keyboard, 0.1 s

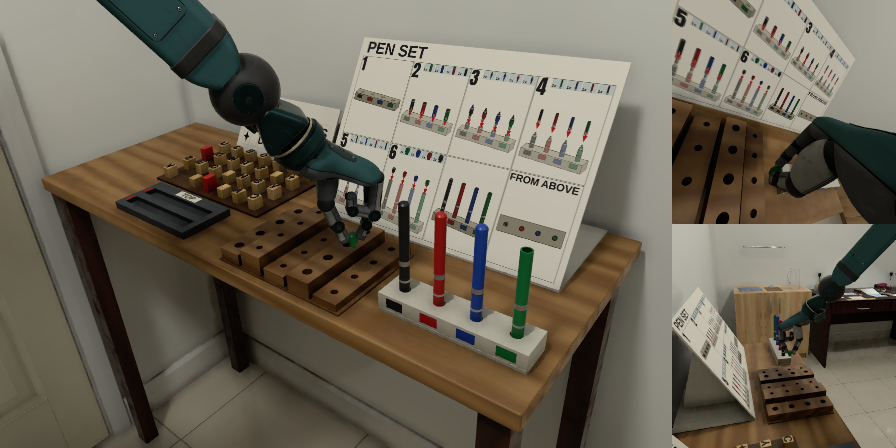R -2 369 641, 0 100 0, 97 0 25, 2, tips 14 34 124, 16 57 125, 6 45 63. Camera 1257, -3 48 87, 100 7 0

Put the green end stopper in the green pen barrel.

> d3 r18 s3 x2
